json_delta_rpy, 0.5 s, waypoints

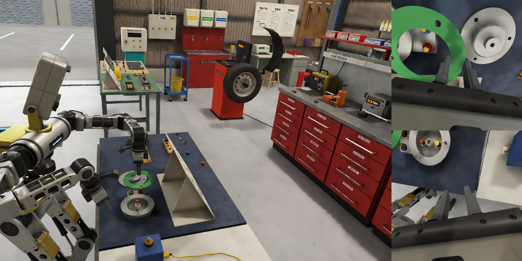R 405 -243 176, 20 31 -93, 65 -76 -11, 29. L 446 116 104, -1 1 -100, -19 98 1, 25. Base. Camera 741 -1073 886, -2 91 -41, 100 5 6

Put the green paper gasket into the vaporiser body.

{"right": {"position": {"x": -0.1, "y": -0.2, "z": -0.3}, "rotation": {"roll": -0.1, "pitch": 0.4, "yaw": -0.4}}, "left": {"position": {"x": 21.3, "y": -86.1, "z": -4.3}, "rotation": {"roll": 0.0, "pitch": -0.2, "yaw": -4.6}, "grip": 0.19}, "base": {"forward": -0.2, "left": 0.1, "turn_left": 0.0}}
